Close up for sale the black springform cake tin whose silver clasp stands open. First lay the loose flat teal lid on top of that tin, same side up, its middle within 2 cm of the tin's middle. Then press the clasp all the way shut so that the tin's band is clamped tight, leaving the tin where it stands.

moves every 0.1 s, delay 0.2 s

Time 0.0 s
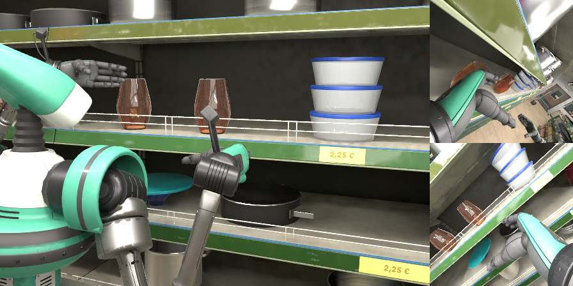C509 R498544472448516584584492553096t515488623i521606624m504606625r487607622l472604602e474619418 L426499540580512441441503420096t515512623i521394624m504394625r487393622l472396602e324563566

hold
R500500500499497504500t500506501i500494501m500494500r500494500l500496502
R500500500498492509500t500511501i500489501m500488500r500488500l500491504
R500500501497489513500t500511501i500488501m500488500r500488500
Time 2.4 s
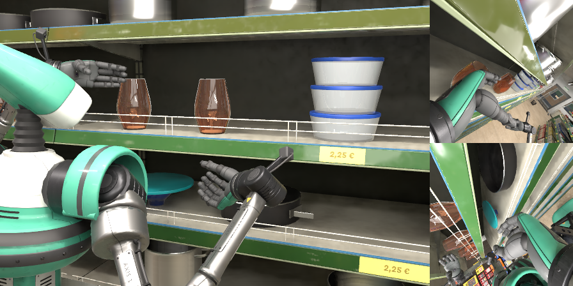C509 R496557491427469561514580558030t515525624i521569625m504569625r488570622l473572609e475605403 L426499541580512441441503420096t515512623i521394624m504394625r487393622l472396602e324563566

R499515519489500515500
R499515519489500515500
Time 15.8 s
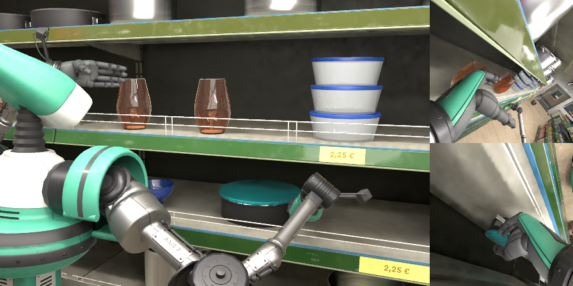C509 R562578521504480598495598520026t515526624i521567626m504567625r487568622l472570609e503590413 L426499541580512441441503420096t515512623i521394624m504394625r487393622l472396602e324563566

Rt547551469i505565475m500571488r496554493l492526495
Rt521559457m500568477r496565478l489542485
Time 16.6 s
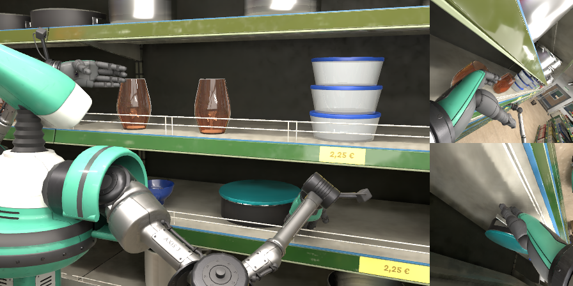C509 R561578521504480598495598520027t560602575i527641600m504647608r483640602l461620588e503590413 L426499541580512441441503420096t515512623i521394624m504394625r487393622l472396602e324563566

Rt476482513i502478514m501421441r507411454l516420478
Rt481487508i500485508r502452439l512442454
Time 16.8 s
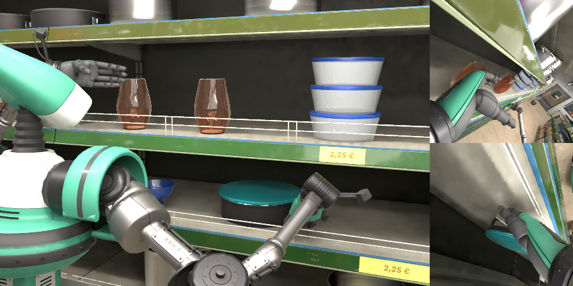C509 R561578521504480598495598520015t557597582i527634607m504619624r484625613l461616592e503590413 L426499541580512441441503420096t515512623i521394624m504394625r487393622l472396602e324563566

Rt489495501i499490505r501489463l508479460
Rt497498499i500496502m500501493l503500482
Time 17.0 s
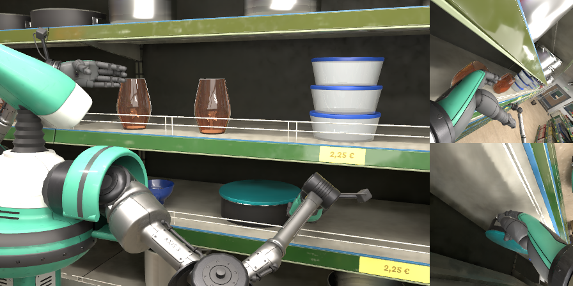C509 R562578521504480598495598520000t544585593i529621617m505543592r489548600l470557598e503590413 L426499541580512441441503420096t515512623i521394624m504394625r487393622l472396602e324563566

Rt499498500i500498501m500500498r500500495l501502494
R500503503r500501496l500501496
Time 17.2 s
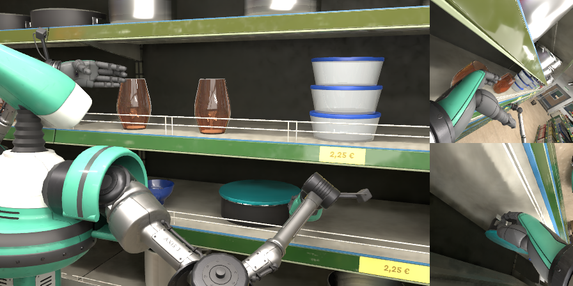C509 R561578521504480598495598520000t534580596i529612620m505540566r490537563l477536561e503590413 L426499541580512441441503420096t515512623i521394624m504394625r487393622l472396602e324563566

R501507509t500498501e503495501
R503508513
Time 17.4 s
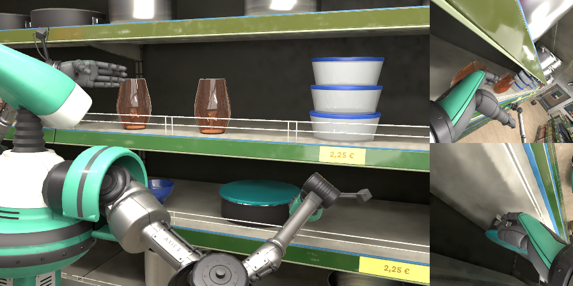C509 R562578521504480598495598520000t533580594i529611621m505540564r490537562l478537557e503590413 L426499541580512441441503420096t515512623i521394624m504394625r487393622l472396602e324563566

R504507515500499500500t500500499
R504505515501498500500
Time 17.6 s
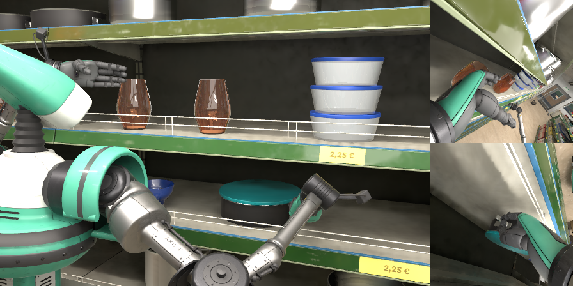C509 R562579523504480598495598520000t533578595i529610621m505540564r490538559l478538555e503589413 L426499540580512441441503420096t515512623i521394624m504394625r487393622l472396602e324563566

R503502515501497500500
R503500514501497500500
